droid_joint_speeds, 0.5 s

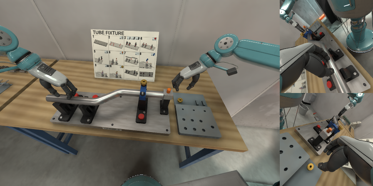R joints 100 65 -96 95 123 -65 -62, 475 -282 971, 0 0 -100, 12 99 0, 40, tips 15 19 124, 21 74 126, 4 75 125. L joints 104 52 -92 90 118 -81 -65, 487 250 1009, 4 17 -99, 19 97 17, 30, tips 15 -24 125, 24 -69 125, 6 -70 125. Torso joints 286. Base. Camera 153 -14 1339, 66 -11 -74, -17 -99 0

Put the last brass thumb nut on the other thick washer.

[-0.19, 0.08, -0.16, 0.05, -0.11, 0.42, 0.06, 0.58, 0.000, 0.000, 0.000, 0.000, 0.000, 0.000, 0.000, 0.000, 0.000, 0.00, 0.00, 0.00, 0.00, 0.00, 0.00, 0.00, 0.67, 0.000, 0.000, 0.000, -0.002, -0.002, -0.001, 0.000, 0.000, 0.000, 0.000, 0.000, 0.000, 0.000]
